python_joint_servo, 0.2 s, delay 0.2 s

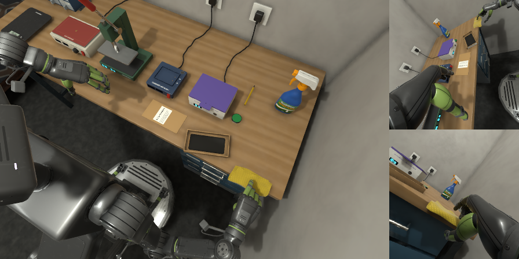R joints -16 13 75 120 90 -69 -48, 292 -518 785, 74 -1 -67, 67 -1 74, 39, tips 15 10 125, 15 86 126, 6 44 75, -10 40 66, -22 39 59. L joints 111 61 -67 133 -68 77 -155, 301 128 970, 2 -1 -100, -57 82 -2, 96, tips 15 12 123, 21 -106 124, 4 -106 125, -13 -107 122, -28 -104 102. Torso joints 219. Camera 143 -374 1545, 33 18 -93, 48 -88 0
right.servo_j([-0.281, 0.233, 1.304, 2.089, 1.568, -1.203, -0.844])
right.gripper.move(0.039)
right.move_thumb(0.015, 0.010, 0.125)
right.move_index(0.015, 0.086, 0.126)
right.move_middle(0.006, 0.044, 0.075)
right.move_ring(-0.010, 0.040, 0.066)
right.move_little(-0.022, 0.039, 0.059)
left.servo_j([1.946, 1.065, -1.177, 2.318, -1.195, 1.338, -2.707])
left.gripper.move(0.096)
left.move_thumb(0.015, 0.012, 0.123)
left.move_index(0.021, -0.106, 0.124)
left.move_middle(0.004, -0.106, 0.125)
left.move_ring(-0.013, -0.107, 0.122)
left.move_little(-0.028, -0.104, 0.102)
torso.move(0.219)

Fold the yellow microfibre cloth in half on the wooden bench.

right.servo_j([-0.183, 0.135, 1.316, 1.997, 1.717, -1.176, -1.073])
right.gripper.move(0.016)
right.move_thumb(0.015, 0.026, 0.125)
right.move_index(0.015, 0.067, 0.126)
right.move_middle(0.007, 0.044, 0.075)
right.move_little(-0.021, 0.039, 0.059)
